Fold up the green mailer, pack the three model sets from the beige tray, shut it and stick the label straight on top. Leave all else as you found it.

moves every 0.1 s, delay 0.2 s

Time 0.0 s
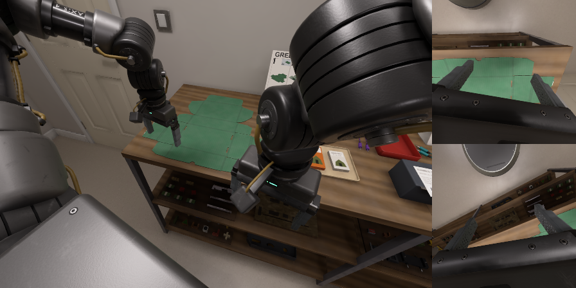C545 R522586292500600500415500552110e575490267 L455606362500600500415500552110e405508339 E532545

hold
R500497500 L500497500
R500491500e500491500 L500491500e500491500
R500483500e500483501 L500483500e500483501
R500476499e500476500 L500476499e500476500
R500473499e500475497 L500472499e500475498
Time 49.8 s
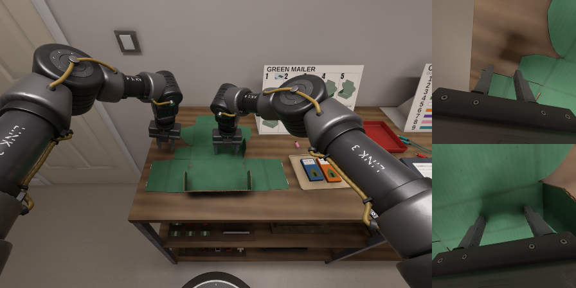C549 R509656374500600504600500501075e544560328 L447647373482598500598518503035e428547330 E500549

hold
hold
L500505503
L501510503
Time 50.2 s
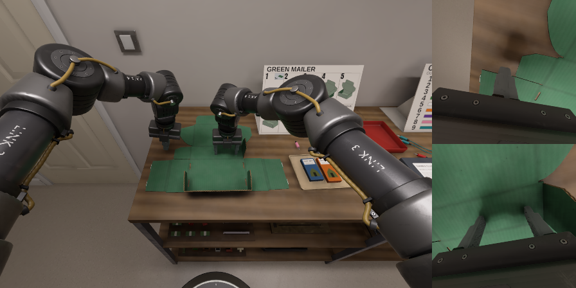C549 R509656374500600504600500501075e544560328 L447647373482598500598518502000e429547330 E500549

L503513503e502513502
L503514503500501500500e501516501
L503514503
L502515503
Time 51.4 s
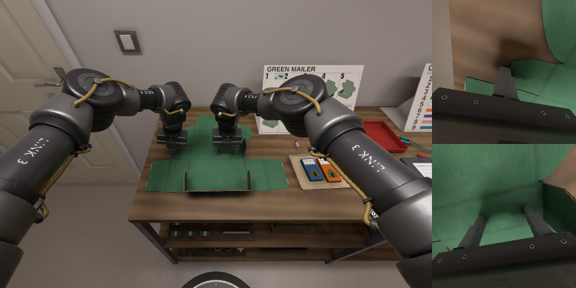C549 R509656374500600504600500501075e544560328 L451657373482598500598518502000e434558330 E500549

R500513499 L504498502499500489500
L504495502499501485500
L505492502500501482500
L507490502500500480500
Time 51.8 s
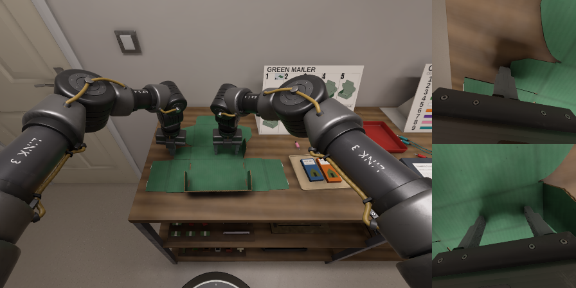C549 R510657374500600504600500501075e544560328 L452657373489599500599511502000e429558330 E500549

L509489502500500480500
L512488502500500481500
L514487502500500483500
L516488502500501487500
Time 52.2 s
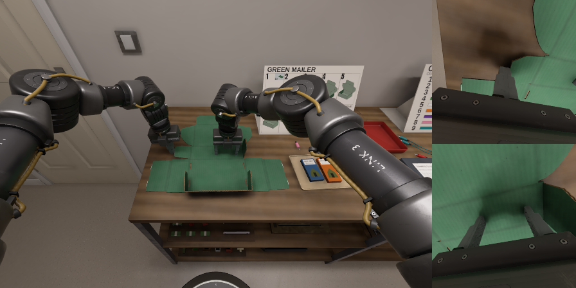C549 R510657374500600504600500501075e544560328 L453653374514599500599486502000e412557328 E500549

L518490502500501491500
L521493502500501494500
L525497502
L529501502499501500500
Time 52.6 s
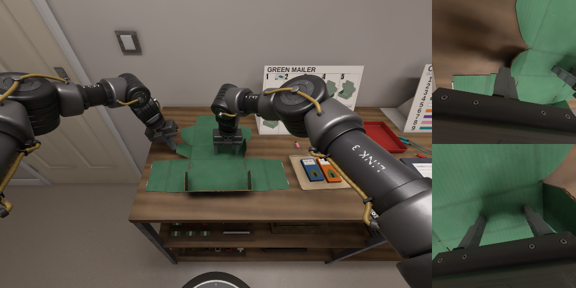C549 R510657374500600504600500501075e545560328 L457647374531595501595469502000e404556326 E500549

R500514499 L526500503499500502500
L524500503500500504500
R500513499 L523503503500500504500
L523508503500500505500
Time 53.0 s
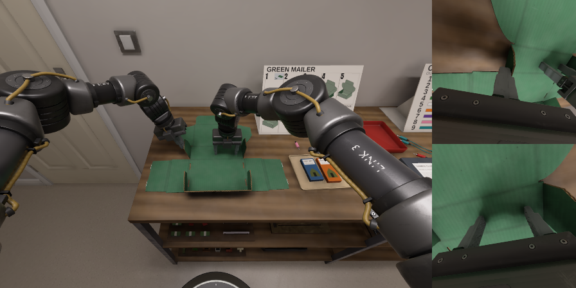C549 R509657374500600504600500501075e544560328 L466645374532595500595468501000e409556327 E500549

L522513502500500504500
L520517502500500503500
L515520502499500502500
L511521502
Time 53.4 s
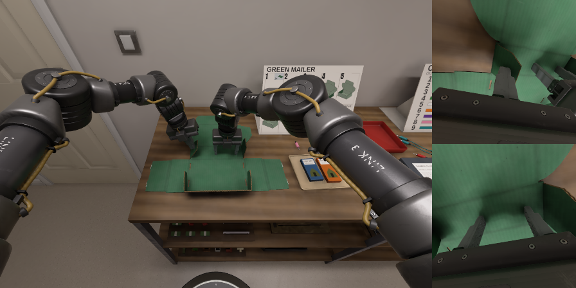C549 R509657374500600504600500501075e543560328 L476647374526597501597474501000e421557329 E500549

L507518502
hold
L497497501
L489482501
